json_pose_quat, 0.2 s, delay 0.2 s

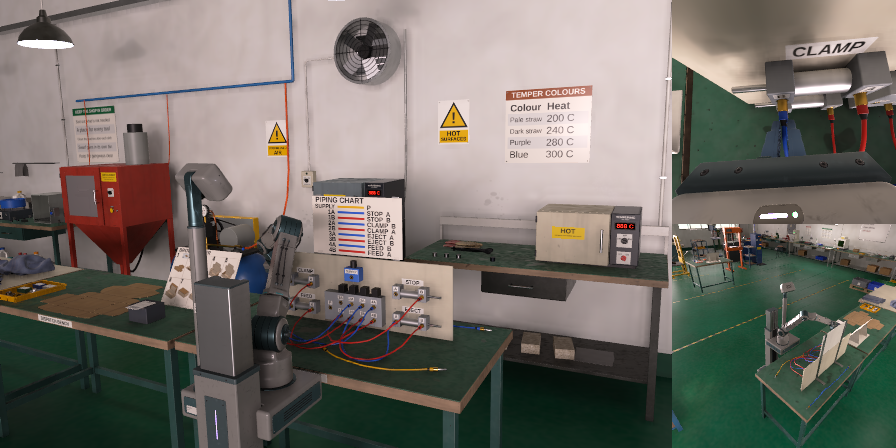R 618 328 999, 49 -1 -87, 0 -100 1, 9. Base. Camera -1318 -1060 1625, 86 49 -16, 50 -87 -3
{"arm": {"position": [0.618, 0.328, 0.999], "rotation": [0.004, 0.968, -0.001, 0.252], "gripper": 0.009}, "base": [0.000, 0.000, 0.000]}

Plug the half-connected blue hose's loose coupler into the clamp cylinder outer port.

{"arm": {"position": [0.615, 0.328, 0.998], "rotation": [0.002, 0.966, -0.001, 0.260]}, "base": [0.000, 0.000, -0.002]}
